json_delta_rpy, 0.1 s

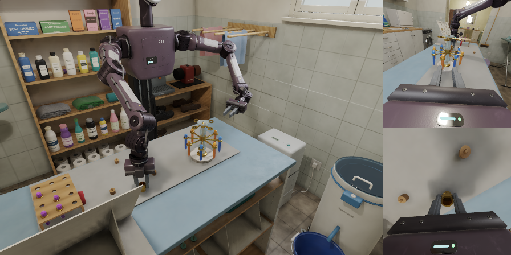R 624 -381 858, 0 0 -100, 51 86 0, 29. L 536 189 975, 25 -95 -17, -97 -25 0, 25. Base. Camera 1290 -660 1521, -68 54 -49, 62 79 1

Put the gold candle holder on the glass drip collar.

{"right": {"position": {"x": 0.1, "y": -0.1, "z": 5.6}, "grip": 0.17}}
